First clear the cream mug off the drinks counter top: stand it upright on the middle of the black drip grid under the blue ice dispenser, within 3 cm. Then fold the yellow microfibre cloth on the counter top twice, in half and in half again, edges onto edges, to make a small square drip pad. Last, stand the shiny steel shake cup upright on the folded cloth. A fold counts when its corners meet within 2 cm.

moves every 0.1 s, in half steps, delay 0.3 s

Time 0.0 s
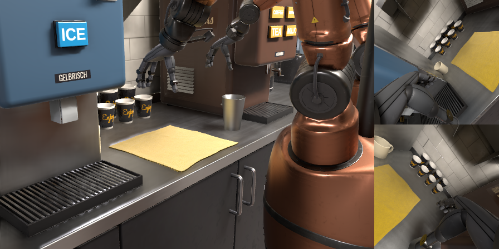C517 R529547584500600500423500564081t513490603i518589604m503590605r489590602e608463537 L485547484500600500577500436081t513510603i518411604m503411605r489410602e546459418

hold
R500504500 L500504500
R500516500e500516500 L500516500e500516500
R500532500e502534499 L500532500e502534499
R502544499e500544500 L502544499e500544500
R500550500e496544501 L500552500e494542502
R500546500e496542501 L500548500e494542502
R500542500e499540498 L500542500e500540500
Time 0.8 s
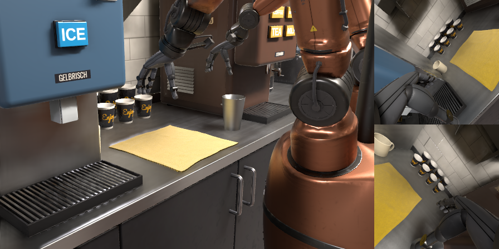C517 R529552584500600500423500564081t513490603i518589604m503590605r489590602e608467537 L485552484500600500576500436081t513510603i518411604m503411605r489410602e546463418

R502540499e500540500 L500538500e500540500
R502540499e500540500 L502538499e500540500
R500538500e500540500 L501538502e502540499
R500536500e503540500 L500536500e503540500
R500526500e507538499 L500528500e507540496
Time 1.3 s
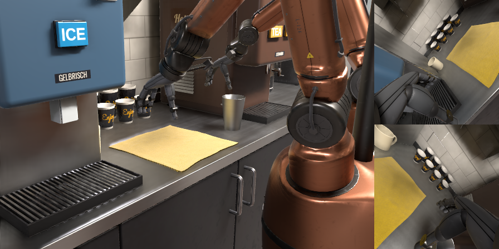C517 R529565584500600500423500564081t513490603i518589604m503590605r489590602e607478537 L485565484500600500577500436081t513510603i518411604m503411605r489410602e545474418

R500512500e507524499 Le507526496
hold
hold
hold
hold
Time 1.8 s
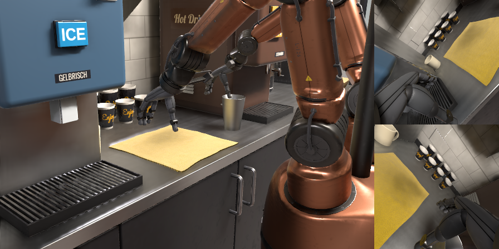C517 R529572584500600500423500564081t513490603i518589604m503590605r489590602e608488537 L485571484500600500576500436081t513510603i518411604m503411605r489410602e546484418

L502502499
Rt500498500i500503499m500501500
Rt500492496i500510495m500506497r500503499
Rt499486492i500516490m500513492r500510495
Rt500483488i500517488m500515490r500515490
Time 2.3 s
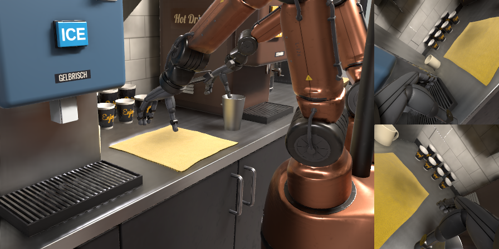C517 R529572584500600500423500564081t513490603i518589604m503590605r489590602e608488537 L485572484500600500577500436081t513510603i518411604m503411605r489410602e546484418

Rt499486489i500514489m500515489r500515489
Ri500510491m500510492
Rt500496496i500504495m500506495r500508494
Rt501498498
Rt501501501i500494504m500496503r500496503 L500500500t500497501i500503501m500504500r500504500
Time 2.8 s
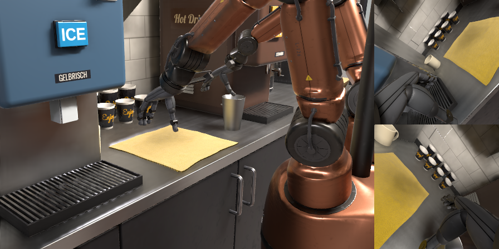C517 R529572584500600500423500564081t512471591i518607593m503607594r489605592e608488537 L485572484500600500577500436081t513510603i518411604m503411605r489410602e546484418

R495500497498500501500t501508508i500488509m500488509r500488509 L496512493497498497500t500489501i500512501m500512500r500512500
R488502495497502505500t500511509m500488509 L491526484495494494500t500488501m500512500r500512500
R474504488493506511500t500511508i500495504m500495504r500495504 L485544470494488490500t500487500i500512500m500512500r500512500
R460506481489508515500i500496503m500496503r500497502 L479558457491484487500t500490500i500510500m500512500r500512500
R445508473486508520500t500502501i500497501m500498500 L472564437490484485500t500488500i500511500m500512500r500512500
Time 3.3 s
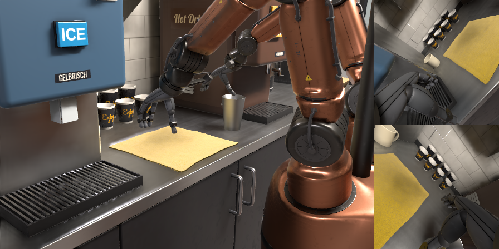C517 R528572583499600500423500564081t513473593i518603595m503604597r489603594e608488537 L484573482502600499577498437073t513504605i518419606m503418605r489417602e545484418

R433510468482510526500t500493495i500498501m500498501 L468562422491484487500t500487500i500511500m500512500r500512500
R428510465479514528500t500499499 L466550414491484489500t500489500i500510500r500507500
R428510465479514528500t500506503i500498501m500499501 L465538406492486491500t500497500i500505500m500505500r500505500
R429512466481514530500t501521508i500489504m500494502 L464526402496488493500t500497500i500504500m500504500r500504500
R429512466479514531500t500500501i500500501m500500501 L464518399499490496500i500503500m500501500
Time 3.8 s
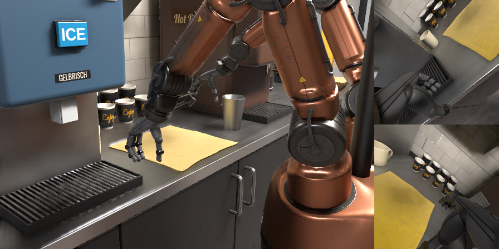C517 R513574576480597487429495571081t513478597i518597599m503598600r489598598e601490537 L478589466515599492584483449039t513486605i518435606m503435605r490435602e536487421

R430512465479512531500t500501500i500500501m500499500 L464512399497492497500t501489498i500507499m500503499
R430512465479514528500t500490496i500506498m500503499 L464510396497494497500t500498500i500502500m500501500
R429512466479514528500t500496498 L465510401497494497500i500499500
R428512465481514530500 L468510407497494497500
R429514466479514531500 L472508424499494498500
